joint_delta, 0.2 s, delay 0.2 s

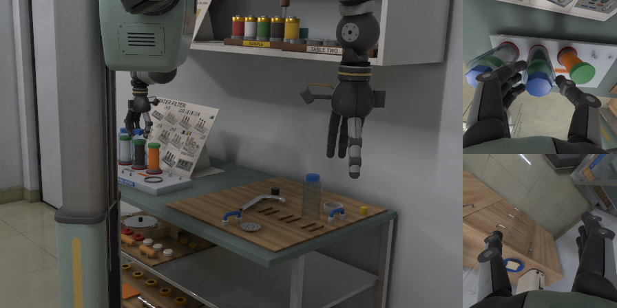R joints 116 53 -126 115 -70 7 59, 467 -300 363, 0 0 -100, 0 100 0, 126, tips 0 -75 145, 23 74 147, 0 74 147, -23 74 147. L joints -17 41 114 44 21 -89 10, -153 801 172, -1 -4 -100, 75 -66 2, 56, tips 0 36 145, 23 -29 146, 0 -38 147, -23 -32 147. Torso joints 947. Base. Camera 288 -1331 614, -4 97 -23, 100 4 2

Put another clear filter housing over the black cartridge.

Ri500500500m500500500r500500500 L489459514556256493205484t500490498i500503499m500505499r500504499 B500500500
